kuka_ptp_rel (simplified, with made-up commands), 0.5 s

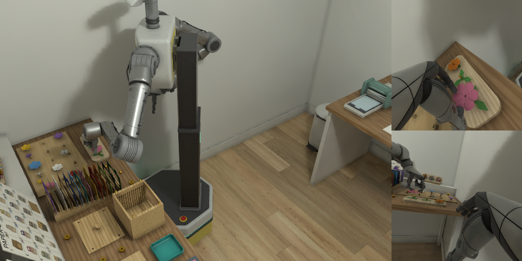R joints -55 37 -25 134 106 -5 -76, 162 -140 58, 32 54 -78, 87 16 47, 104, tips 9 -10 133, 25 112 135, 6 113 135, -11 113 131. L joints 2 63 -53 129 30 -39 5, 378 233 50, 4 2 -100, -52 85 0, 18, tips 16 -26 123, 17 -74 124, 7 -47 73, -11 -44 66. Torso joints 868. Base. Camera -226 1709 1349, 3 -79 -62, -100 -4 0

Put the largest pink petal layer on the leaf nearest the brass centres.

L: PTP_REL {A1 0.77, A2 0.27, A3 -0.99, A4 -0.34, A5 1.16, A6 0.48, A7 -0.99}
L: GRIP(3.7)
